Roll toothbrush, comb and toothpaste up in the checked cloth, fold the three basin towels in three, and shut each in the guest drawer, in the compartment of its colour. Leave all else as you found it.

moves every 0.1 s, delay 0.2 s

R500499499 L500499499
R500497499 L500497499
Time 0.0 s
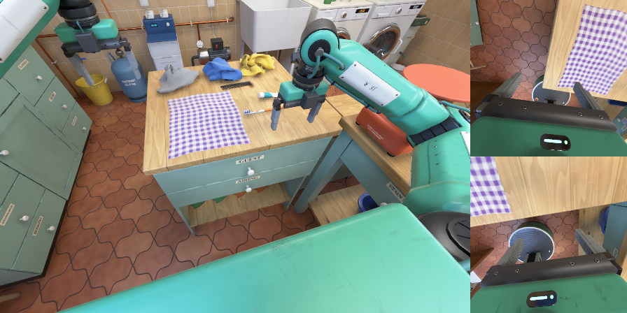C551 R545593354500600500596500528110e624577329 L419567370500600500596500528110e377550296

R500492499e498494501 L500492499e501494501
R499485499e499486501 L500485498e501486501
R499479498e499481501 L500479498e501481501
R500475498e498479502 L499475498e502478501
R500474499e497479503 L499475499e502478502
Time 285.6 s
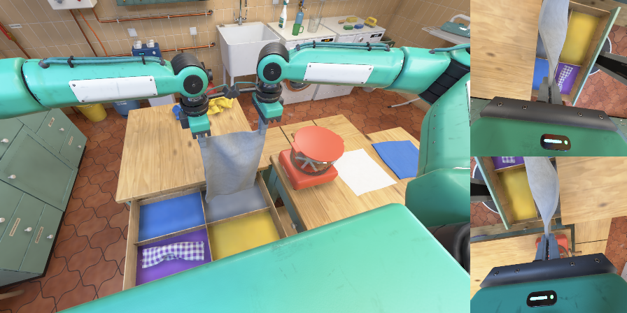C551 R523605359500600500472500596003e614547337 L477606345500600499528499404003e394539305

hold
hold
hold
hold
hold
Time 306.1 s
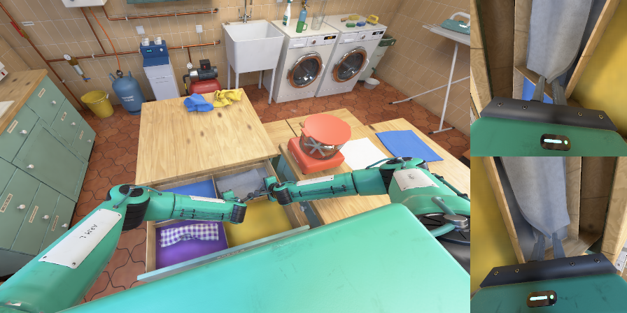C551 R538709370477575562474434570016e619608317 L490711352477575562526566429016e429617299

R502474492496500498500 L502473492495500498500
R503468494494500497500e509473509 L502467494494500498500
R501462495492500497500 L501463495492500497500
R501459496492500497500 L501461496492500497500
R501460495491500497500 L500461496492500497500e485477509
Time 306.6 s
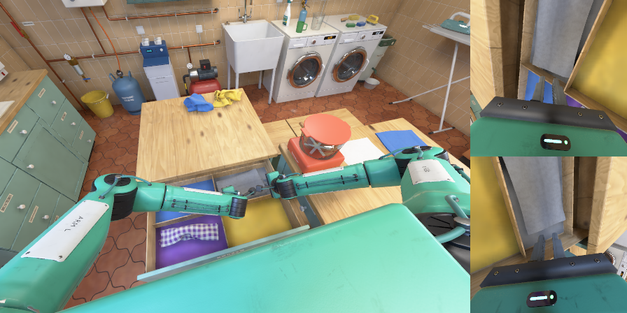C551 R540696366480581556472441576016e624599319 L492697348480581555528559424016e423609303

R500460495491500497500 L501460495491500497500e487476509
R500462495492500497500 L500462495492500497500e488478507
R500470496494500497500 L500470496494500498500
R500479498495500498500 L500479497495500498500
R500488499 L500489498
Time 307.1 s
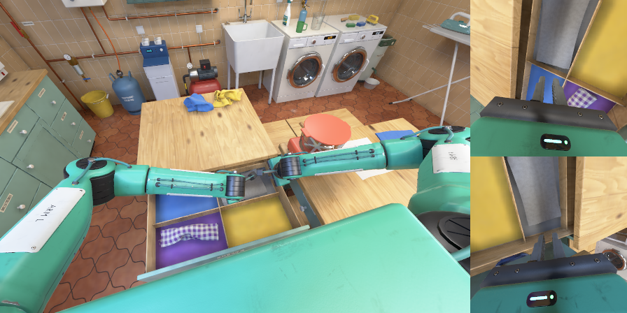C551 R541675364484589543469455584016e629584321 L492676346485589542531545416016e415597307

hold
hold
hold
R494495504501500500520 L495495504501500501520
R488490509502500501500 L489490511502500501500
R481484516504501501500 L482484519503501501500
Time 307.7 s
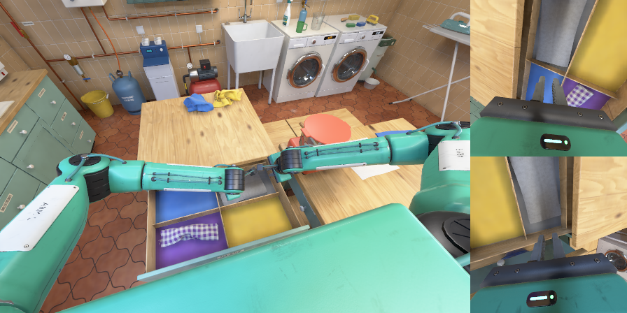C551 R541671364485591539469458585016e630581322 L492673345486591539532542415016e413594308

R476481521505501501500 L478480524504501501500
R475479524505501501500e482498517 L476478526505501501500
R474478525505501502500e482496517 L476478527505501501500
R475478524505501502500e479497517 L475478527505501502500
R475478524505502501500 L475478527505501502500
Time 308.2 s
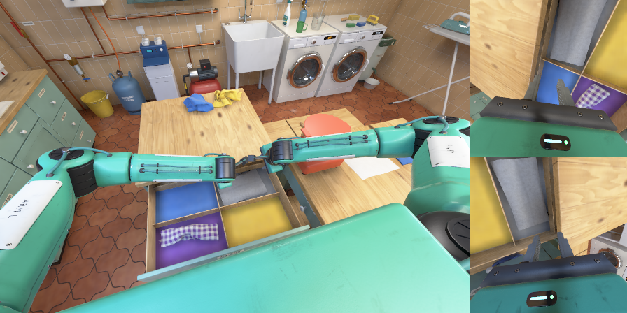C551 R531663373484588545470452583036e624581328 L483664356485588545529547417036e406588308

R474478524505502501500 L476478527505501502500e487482499
R474478523505501502500 L476478527505501501500e488482499
R474478523505501502500 L476477527505501501500e488484498
R474478524505501502500 L476476526505502502500e488486497
R473477524505501502500 L476477526505502502500e489486497
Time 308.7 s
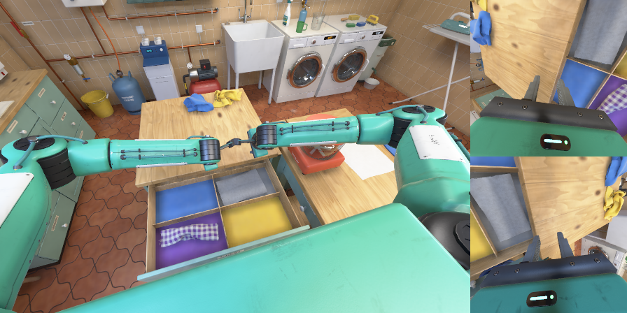C551 R517652387483583553474444579036e613579336 L471653371483583553526555421036e399578307

R474477524505501501500 L476477526506501501500e491486498
R474478524505501501500 L475477526505501501500
R475478523505501502500 L476478525505501502500
R480482517504501502500 L481482520504501501500
R487488511503501501500 L487487513503501501500
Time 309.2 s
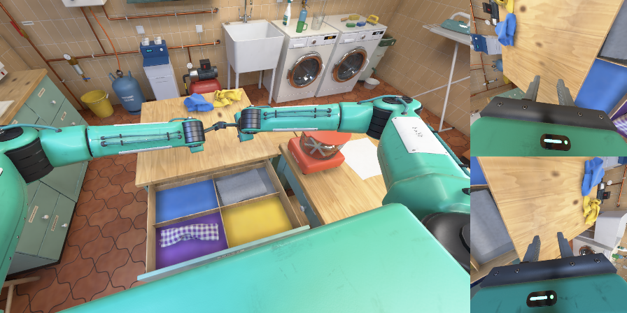C551 R504641401482578561477437574036e601577343 L458641386482578560523563426036e392570305

R494493505 L494493506
R498496501
hold
hold
hold
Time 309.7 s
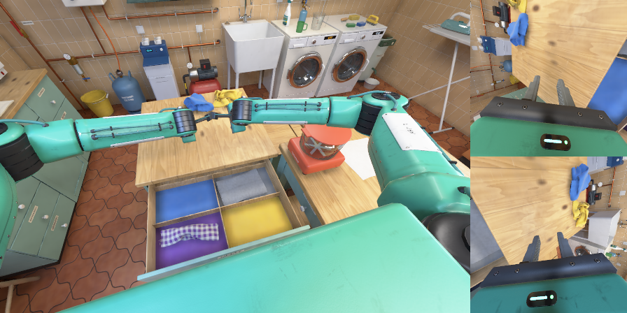C551 R498635406481575564479433572036e596577345 L452635393482575564521566428036e390567304

hold
B502500500
B507500500
B516499500
B524498500
B532497500
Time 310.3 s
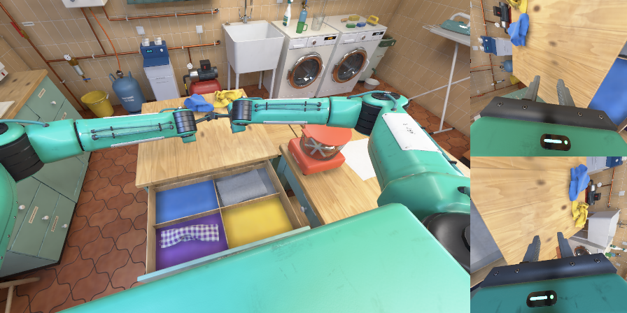C551 R497635407481574564479433571036e596577346 L452635394481575564520567428036e390567305

B538497500
B544497500
B548497500
B550496500
B551496500
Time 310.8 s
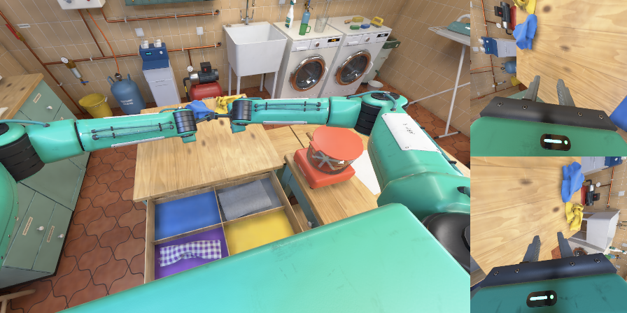C551 R497635407481575564479433572036e596577343 L452636393481575564520566428036e391567302

B551496500
B550496500
B547496500
B543497500
B536497500
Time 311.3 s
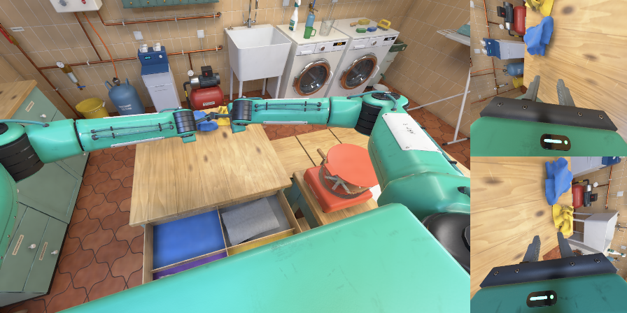C551 R498635406481575564479433572036e596577342 L452636393482575564521566428036e391567301

B529498500
B522498500
B514499500
B506499500
hold
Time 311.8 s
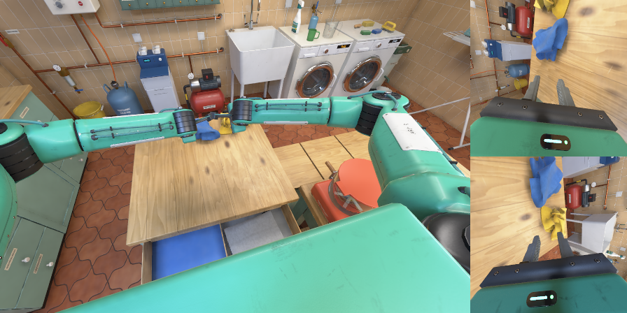C551 R498635406481575564479433572036e597576344 L452636392482575564521566428036e391567303

hold
hold
hold
hold
hold
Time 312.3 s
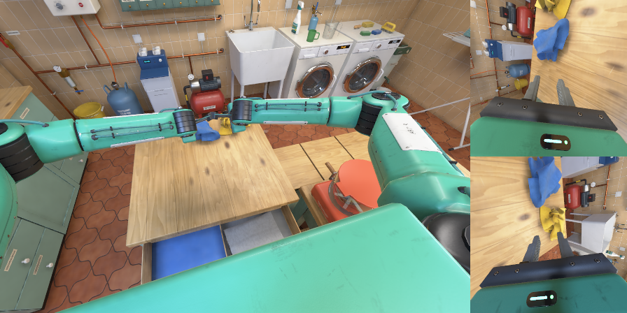C551 R498635407481574564479433572036e596577346 L452635393481575564521567428036e390567305

hold
hold
hold
hold
R499504499e498506501 L500504499e501507501
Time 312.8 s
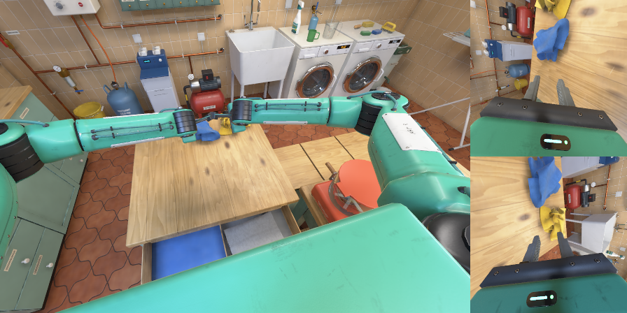C551 R498635406481575564479433572036e596577345 L452636393481575564520566428036e390567304

R499512499e498514501 L500513499e501515501
R500520499e498522500 L500520499e501522501
R500522499e498524500 L499522499e501524500
R500521498e498523500 L500521498e501523500
R500516498e498518501 L500516498e501519501
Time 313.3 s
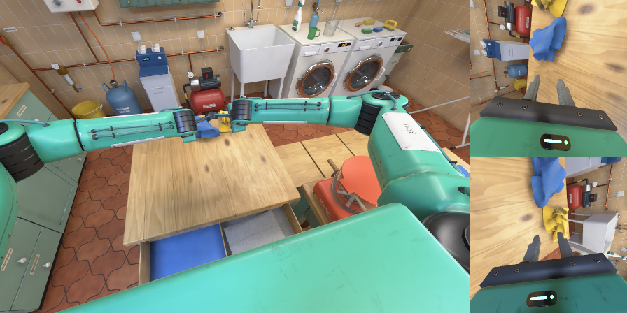C551 R498636407481575564479433572036e596575345 L452636393482575564521566428036e391566304

R500507499e498510501 L500507499
hold
hold
R499500498
hold
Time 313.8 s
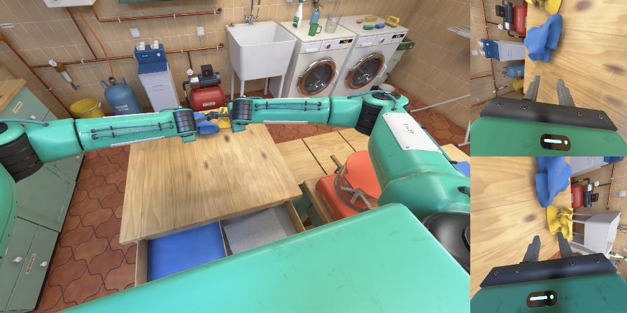C551 R498635407481575564479433572036e596577345 L452635393481575564521567428036e391567304

L499500499500500500503
L500504501501502500500
L500509504503506500495
L500515508505510500500
L501520512507513500500
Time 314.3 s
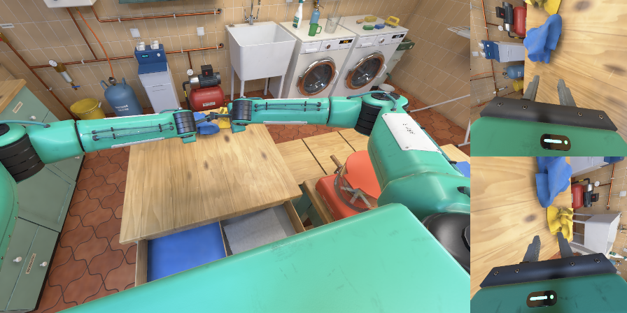C551 R497635407481575564479433572036e596577345 L452637394483574565519567428039e390568304

L501524514508514500500
L501525513508515500500
L501524513508515499500
L502524513508515499500
L502524513508515500500
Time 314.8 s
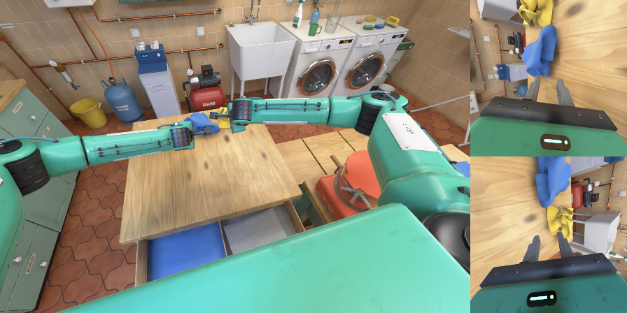C551 R498635407481575564479433572036e596577345 L453649401500565576502576435034e389576302

L502523513508515500500
L502519510507513500500
L501514507505509500500
L501507503503505500500
L500502500
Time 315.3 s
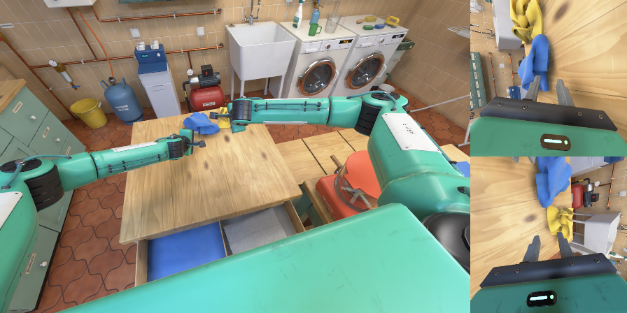C551 R498635407481575564479433572036e596577345 L454661408520555581487584447034e390588299

hold
hold
L502502506500500499504
L504505513
L506507518500500500500
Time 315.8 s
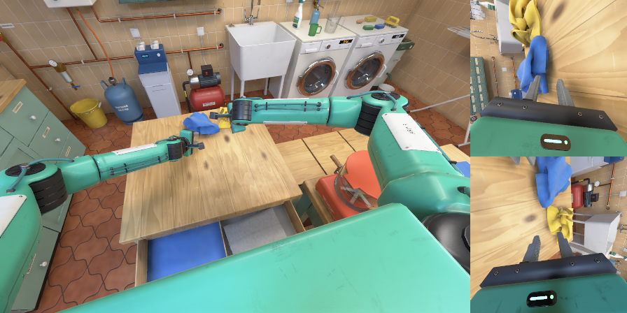C551 R498635407481575564479433572036e596577345 L454663409523554581485584448034e390591298

L506506519
L505504517
L504501515
L504499514
L504499513
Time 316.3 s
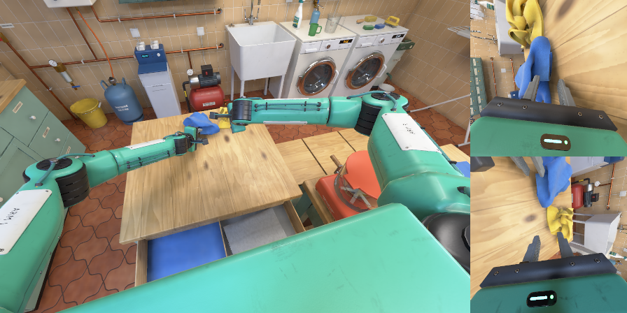C551 R497635406481575564479433572036e596577345 L457666419523554581486584448038e400593303

L504500512
L503499510
L502499505
hold
hold
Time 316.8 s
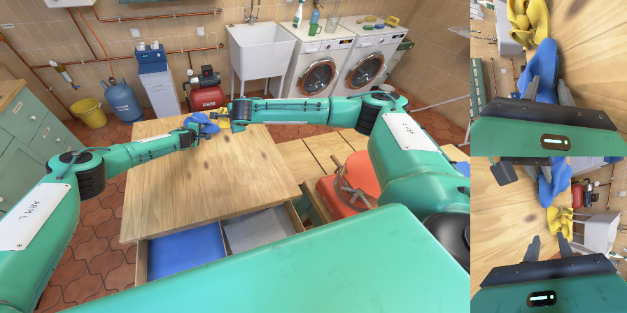C551 R497635407481575564479433572036e596577345 L459666426523554581485584448038e410592307

hold
hold
L499499499500500500462
hold
hold
L500499498
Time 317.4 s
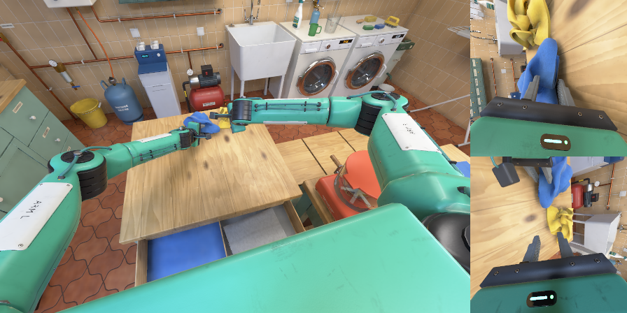C551 R497635407481575564479433572036e596577345 L459666426523554581485584448026e411591308

hold
hold
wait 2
R502498497500499500500 L499493495
R504497494 L498485492499500500500
R506495492499498499500 L496476489497500501500
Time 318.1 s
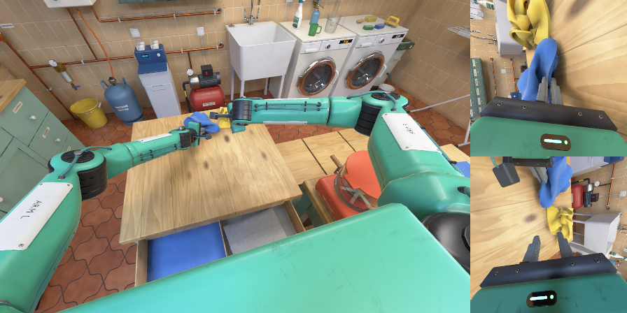C551 R498635406481575564479433572036e596577345 L459666426523554581485584448005e411591308

R508493490499497499500 L496472485496500501500e486460506
R509493490499497500500 L495470484496500501500e486457504
R509493489499497500500 L496469484496500501500e489458503
R509493489499497499500 L496469484496500501500e491459502
R509494488498497500500 L496469483496500501500e493459501
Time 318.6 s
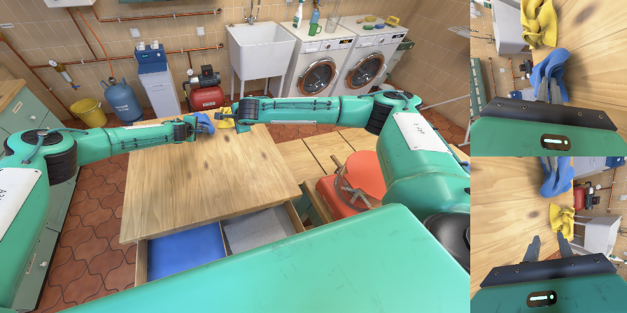C551 R502633402479576562476435572036e601575343 L458653420522558578484581444005e402576309

R508493486495497501500 L496468480495500501500
R506491484493497503500 L496467477495500502500
R505491483491497504500 L495467473495500502500
R505491482489497504500 L494466472494499501500e488463490
R504491482489498504500 L494466472494499501500e486467487
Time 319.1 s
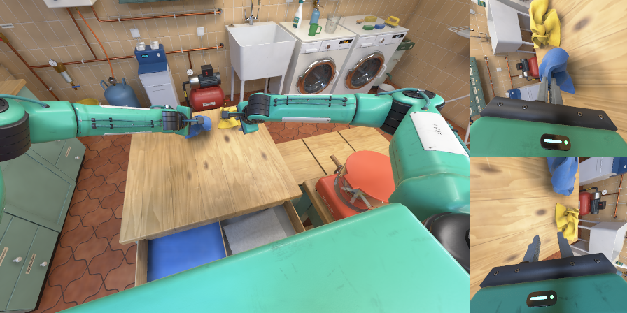C551 R506630395473580554473440575036e608572340 L456636410520564574483577438005e395554307

R504491482489498505500 L495467472494499501500e486474487
R504491482488498505500 L496467472494499502500e489471486
R505490482488497504500 L496466472494500501500
R505490482489497504500 L496466471494500501500
R504490482489498505500 L496466471494499502500
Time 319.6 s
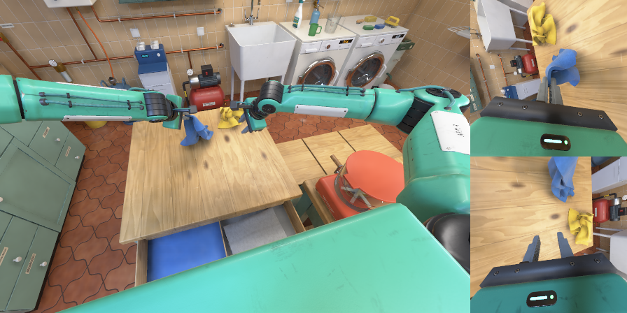C551 R509625386464587535474455586036e616568337 L453618396517572567482570430005e387536300

R501490482490498506500 L495467469493499502500e490477483
R499489483491497507500 L495469468492499502500e486484482
R496488484491497508500 L494470467491499501500
R494488484491497508500 L494471466491499502500
R494488484491497508500 L494471465491498502500
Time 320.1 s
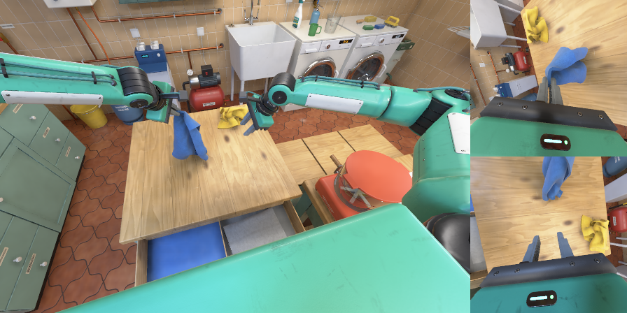C551 R510620378453587516474469591036e621567333 L450601380514580558482560422005e381521290

R494488485492497508500 L494472466491498502500
R495490487494497507500 L495477472493499501500e496486485
R496493490495498505500 L496484480495500501500
R498496495 L498492489497500501500
R499498498 L499497496
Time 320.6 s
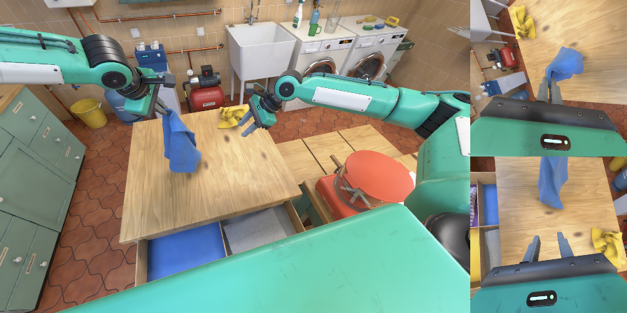C551 R507614371441581502473478594036e624568331 L447588364510587547482548414005e376511279

hold
hold
hold
hold
hold
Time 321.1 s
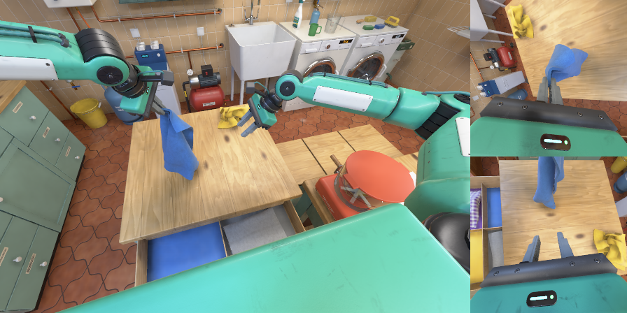C551 R507614370440580500473479594036e624569330 L447587363509588546482547413005e376509277

hold
hold
hold
R500499498
hold
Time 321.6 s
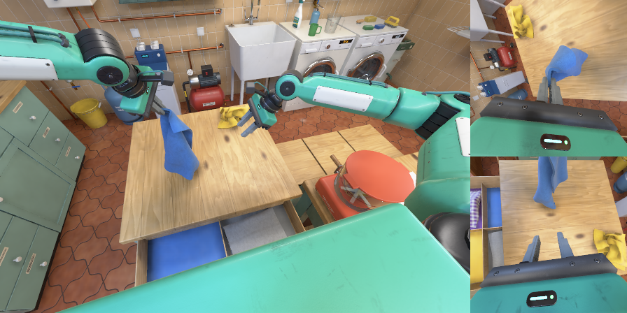C551 R507614370440580500473479594036e624569330 L447587363510588546482547413005e376509277

hold
hold
hold
hold
hold
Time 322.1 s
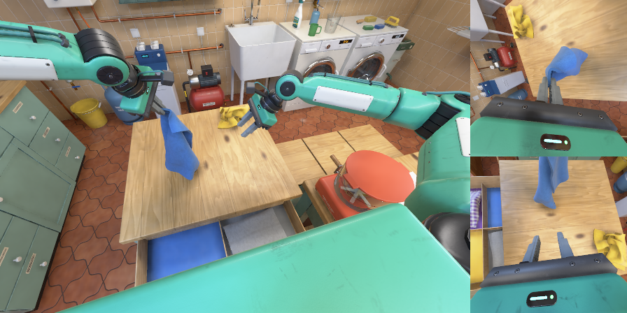C551 R507614370440580500473479594036e624569330 L447587363510588546482547413005e376509277

hold
hold
hold
hold
hold
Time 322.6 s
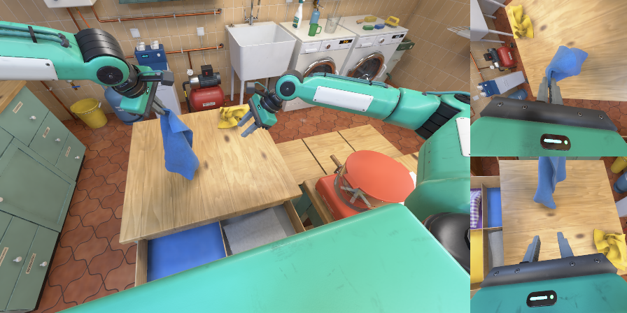C551 R507614370440580500473479594036e624569330 L447587363510588546482547413005e376509277

hold
hold
hold
hold
hold
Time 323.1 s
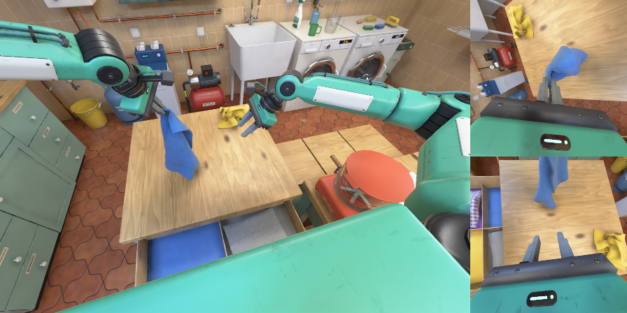C551 R507614370440580500473479594036e624569330 L447587363510588546482547413005e376509277

hold
hold
hold
hold
hold
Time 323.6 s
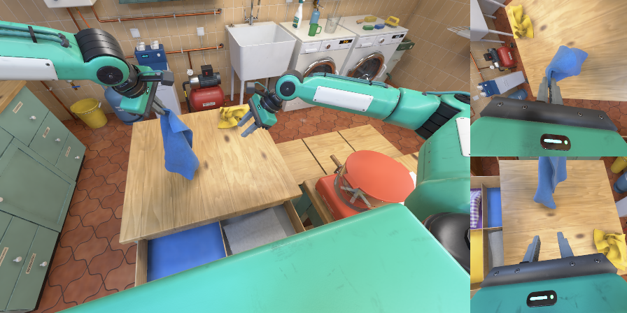C551 R507614370440580500473479594036e624569330 L447587363510588546482547413005e376509277

hold
hold
hold
hold
hold
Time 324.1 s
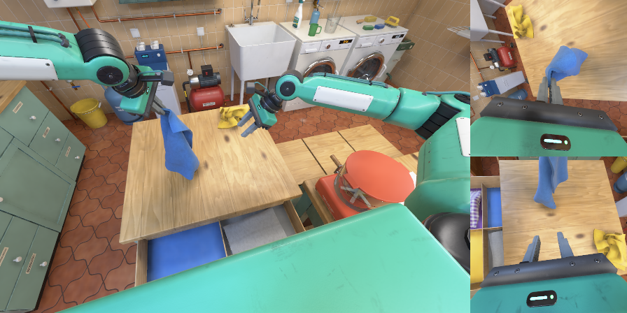C551 R507614370440580500473479594036e624569330 L447587363510588546482547413005e376509277

hold
hold
hold
hold
hold
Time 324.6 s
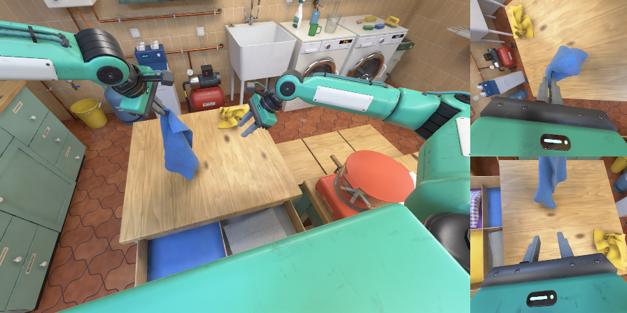C551 R507614370440580500473479594036e624569330 L447587363510588546482547413005e376509277

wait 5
R500496499e498494502 L500495498e501498502
R500489499e498488502 L500489498e501491502
R500481499e498482501 L499481498e501484502
R500476498e498479502 L499475498499500500500e500480501
R499473498e498478502 L500472498e500480501
R499476498e498480502 L500476499e500481501
